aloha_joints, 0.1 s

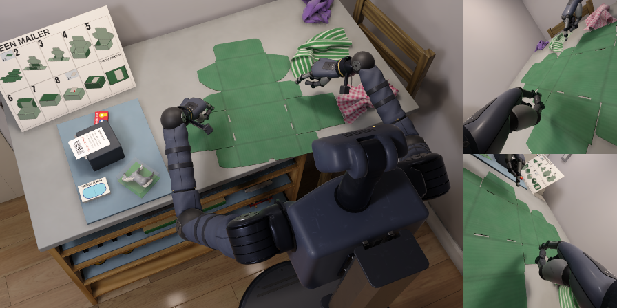R joints 33 28 -13 86 55 -74 -36, 625 -243 862, 15 3 -99, 68 72 13, 0, tips 32 78 94, 29 110 121, 5 40 64, -10 38 59, -22 38 54. L joints 33 18 -10 88 48 -78 -30, 622 176 867, 10 -12 -99, -71 69 -16, 0, tips 33 -78 95, 28 -106 124, 5 -40 64, -10 -37 58, -22 -37 54. Torso joints 670. Base. Camera -342 435 2307, 48 -18 -86, -35 -94 0
[0.575, 0.319, -0.181, 1.536, 0.845, -1.363, -0.527, 0.00, 0.033, -0.078, 0.095, 0.028, -0.106, 0.124, 0.005, -0.040, 0.064, -0.010, -0.037, 0.058, -0.022, -0.037, 0.054, 0.578, 0.494, -0.230, 1.509, 0.961, -1.290, -0.629, 0.00, 0.032, 0.078, 0.094, 0.029, 0.110, 0.121, 0.005, 0.040, 0.064, -0.010, 0.038, 0.059, -0.022, 0.038, 0.054, 0.670, 0.000, 0.000, 0.000]

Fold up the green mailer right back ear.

[0.661, 0.238, -0.216, 1.349, 0.728, -1.243, -0.493, 0.00, 0.033, -0.079, 0.094, 0.028, -0.110, 0.121, 0.005, -0.041, 0.064, -0.010, -0.037, 0.058, -0.022, -0.037, 0.054, 0.658, 0.437, -0.269, 1.348, 0.866, -1.202, -0.633, 0.00, 0.033, 0.078, 0.095, 0.029, 0.111, 0.121, 0.005, 0.040, 0.064, -0.010, 0.038, 0.058, -0.022, 0.038, 0.054, 0.670, 0.000, 0.000, 0.000]
